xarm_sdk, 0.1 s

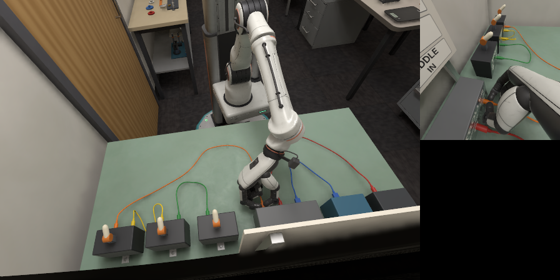R 727 -161 35, 59 10 -80, -20 -94 -26, 0, tips 23 52 155, 26 78 158, 10 64 89, -15 61 80, -31 59 72. Base. Camera 884 -326 748, -56 8 -82, 27 96 -9
arm.set_servo_cartesian([727.1, -160.9, 34.7, -161.9, -32.3, -21.6])
arm.set_gripper_position(0)
arm.move_thumb(23.4, 51.5, 154.8)
arm.move_index(25.9, 77.6, 157.9)
arm.move_middle(9.5, 64.5, 88.8)
arm.move_ring(-14.7, 60.9, 79.5)
arm.move_little(-31.4, 59.0, 72.4)
base.move(0.0, 0.0, 0.0)

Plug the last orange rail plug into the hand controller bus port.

arm.set_servo_cartesian([726.3, -161.0, 35.4, -161.9, -32.2, -21.6])
arm.move_thumb(27.9, 64.0, 149.8)
arm.move_index(28.4, 64.5, 150.4)
arm.move_middle(9.5, 64.5, 88.7)
arm.move_ring(-14.7, 61.9, 78.0)
arm.move_little(-31.4, 60.0, 71.4)
